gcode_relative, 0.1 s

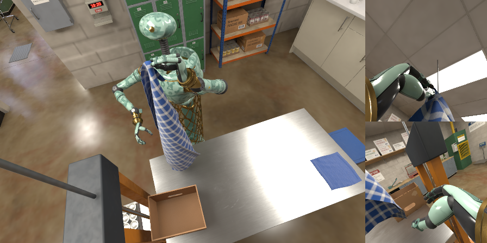R 428 16 215, 8 94 -33, 100 -9 0, 54, tips 13 6 105, 18 73 106, 3 73 105. L 410 232 814, 62 -69 38, -1 -49 -87, 0, tips 12 -28 105, 18 -39 104, 3 -40 105. Camera 722 527 1122, -44 -34 -83, -46 88 -11

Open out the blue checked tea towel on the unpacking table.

T1 G91 G1 X0.0 Y0.0 Z0.0 A0.0 B0.0 C0.0 S54.7
